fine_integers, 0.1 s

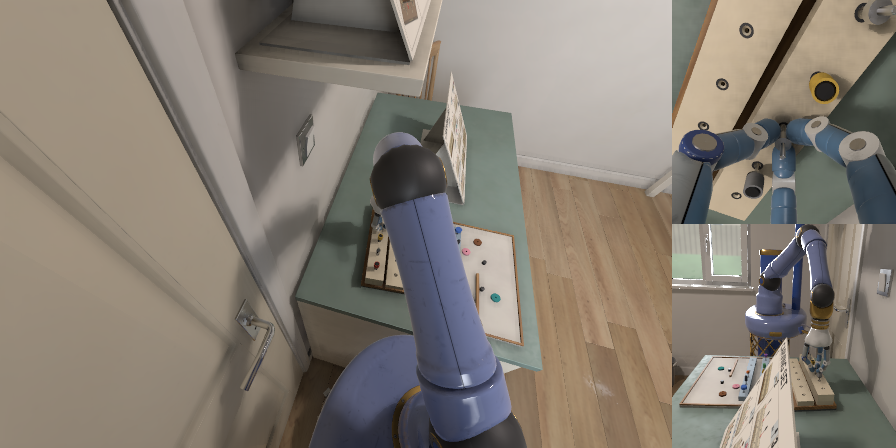R 553 184 78, 0 0 -100, -10 99 0, 8, tips 0 -12 146, 10 5 146, -11 6 146. Base. Camera 11 172 783, 57 17 -80, 28 -96 0
55297,18370,7797,1594,-31354,-2,791,0,-1193,14641,951,525,14650,-1139,641,14606,0,0,0

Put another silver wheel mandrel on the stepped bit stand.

55294,18372,7696,1592,-31350,2,0,0,-686,14335,453,122,14350,-540,239,14306,2,2,0
